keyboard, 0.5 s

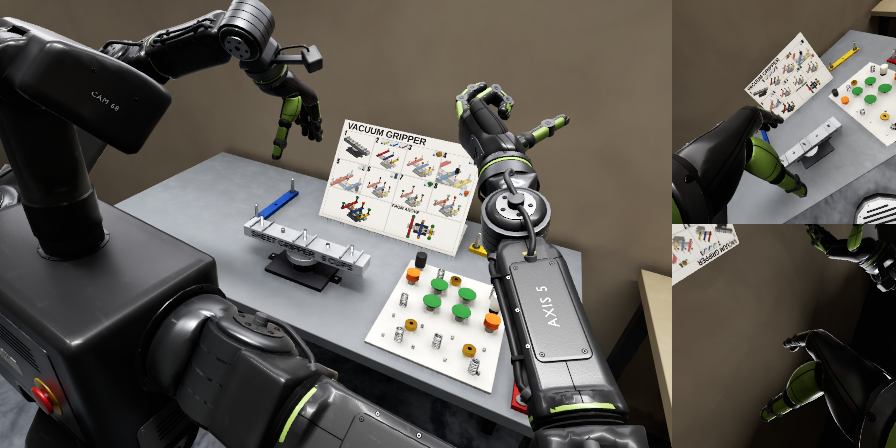R 260 155 576, 66 -39 64, -71 -7 70, 96, tips 15 -12 123, 24 105 124, 6 106 125, -10 40 67, -21 39 59. L -51 284 720, 0 100 0, -54 0 -84, 96, tips 15 12 123, 21 -106 124, 4 -106 125, -13 -107 122, -28 -104 102. Base. Camera 660, 3 53 85, 100 -6 0

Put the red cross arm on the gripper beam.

R> d89 f71 s17 i16 e12 j55
